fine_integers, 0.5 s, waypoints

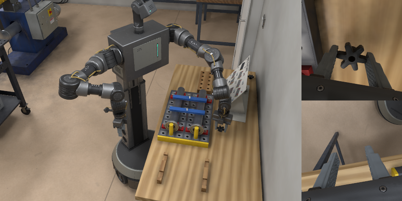R 377 -384 1017, 0 0 -100, -63 77 0, 46. L 652 160 903, 0 0 -100, 90 44 0, 47. Base. Camera 1458 -952 2238, -62 45 -64, 61 79 -3
37692,-38358,101662,-10569,29551,-9,4555,65183,16018,90299,16642,26617,-35,4685,0,0,0

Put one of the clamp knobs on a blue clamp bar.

37675,-38349,101675,-10569,29549,-11,4555,53214,8580,102533,12892,28579,-68,3734,-22,0,-6
